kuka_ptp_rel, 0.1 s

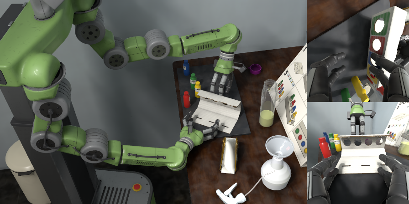R joints -16 -22 66 27 110 -64 0, 502 135 38, 32 94 -16, 95 -32 0, 100, tips 18 -58 146, 18 58 146, -18 58 147, -18 -58 147. L joints 21 25 54 14 73 -138 107, 557 291 61, -14 -41 -90, -28 -86 44, 60, tips 18 38 147, 18 -38 147, -18 -38 147, -18 38 147. Torso joints 627. Base. Camera 675 -1068 1358, -21 68 -70, 98 19 -11

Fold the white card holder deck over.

R: GRIP(99.9)
L: PTP_REL {A1 -0.86, A2 -2.34, A3 2.14, A4 1.25, A5 1.30, A6 -1.30, A7 2.20}
L: GRIP(60.0)
